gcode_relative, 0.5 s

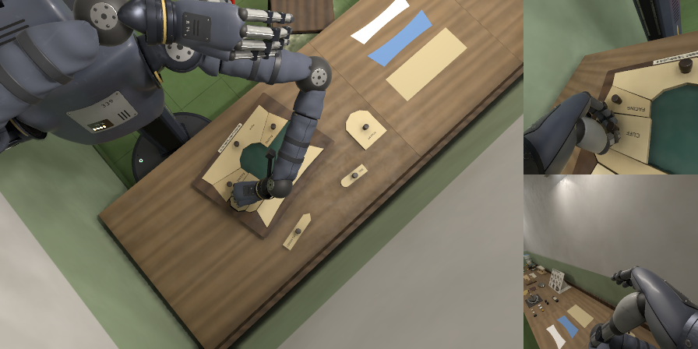R 210 352 699, -25 73 -64, 79 54 30, 96, tips 15 -12 123, 21 106 124, 4 106 125, -13 107 122, -28 104 102. L 380 229 42, 1 0 -100, 37 93 0, 10, tips 16 -33 124, 21 -59 125, 4 -58 125, -13 -54 121, -28 -56 109. Camera 524 212 1181, -15 8 -99, 43 91 1

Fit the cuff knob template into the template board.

T1 G91 G1 X-0.2 Y0.1 Z0.0
T2 G91 G1 X0.1 Y-0.2 Z-2.5 A0.0 B0.0 C0.0 S0.0
